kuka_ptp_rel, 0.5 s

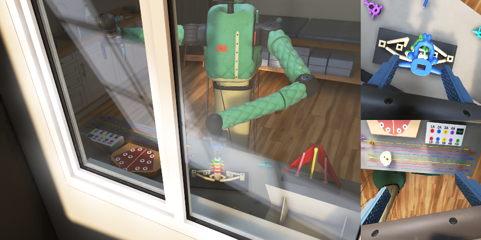R joints -65 79 93 122 101 -116 24, 443 -640 1391, 0 0 -100, 0 -100 0, 110. L joints 80 23 -93 83 103 -93 63, 770 -8 1049, -40 -2 -92, -4 100 0, 71. Torso joints 857. Base. Camera 2169 185 2097, -82 -22 -53, -22 97 -7

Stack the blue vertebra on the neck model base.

L: PTP_REL {A1 -0.44, A2 1.05, A3 0.17, A4 2.96, A5 -0.45, A6 0.85, A7 1.78}
L: GRIP(61.6)
SET_base({forward 0.0, left 0.0, turn_left -0.04})
